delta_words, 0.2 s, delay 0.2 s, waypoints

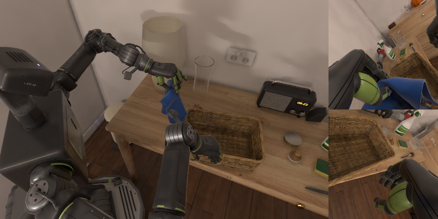R 125 642 363, 0 100 -1, 95 1 32, 30, tips 14 25 124, 21 69 125, 4 70 125, -13 70 122, -27 72 109. L 34 526 591, 45 88 -12, -86 47 21, 3, tips 15 -28 123, 21 -47 125, 3 -46 125, -12 -47 121, -28 -88 110. Camera 863, -2 73 68, 100 3 0

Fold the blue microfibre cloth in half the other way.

R right 0 open 1t500500500i500500500m500500500r500500500l500500500 L right 39 up 7 near 9 cw 1 tipright 2 close 3t505463483i497522488m502510494r500499500l500499500
